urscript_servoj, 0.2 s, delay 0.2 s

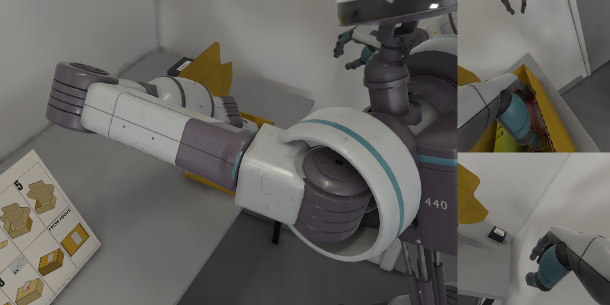R joints 53 118 -68 128 -55 -24 152, 514 -570 1025, 51 1 -86, 86 2 51, 31, tips 21 32 153, 30 84 155, 6 84 154. L joints 118 21 -123 115 44 -32 47, 550 -132 839, 8 3 -100, -30 95 0, 94, tips 21 0 154, 30 -113 155, 6 -114 155. Torso joints 473. Base. Camera -192 718 1810, 52 -56 -65, -71 -71 4
servoj([0.9214, 2.0623, -1.1905, 2.2369, -0.9628, -0.4169, 2.6587]) # right
rq_move(188) # right
set_thumb([0.021, 0.032, 0.153]) # right
set_index([0.030, 0.084, 0.155]) # right
set_middle([0.006, 0.084, 0.154]) # right
servoj([2.0555, 0.3749, -2.1479, 2.0123, 0.7632, -0.5508, 0.8264]) # left
rq_move(54) # left
set_thumb([0.021, 0.000, 0.154]) # left
set_index([0.030, -0.113, 0.155]) # left
set_middle([0.006, -0.114, 0.155]) # left
set_torso([0.473])
set_base([0.000, 0.000, 0.0000])

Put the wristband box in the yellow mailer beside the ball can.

set_thumb([0.021, 0.033, 0.153]) # right
set_middle([0.006, 0.084, 0.155]) # right
servoj([2.0362, 0.3746, -2.1467, 2.0024, 0.7479, -0.5518, 0.8257]) # left
rq_move(85) # left
set_thumb([0.021, -0.016, 0.154]) # left
set_index([0.030, -0.101, 0.156]) # left
set_middle([0.006, -0.108, 0.155]) # left
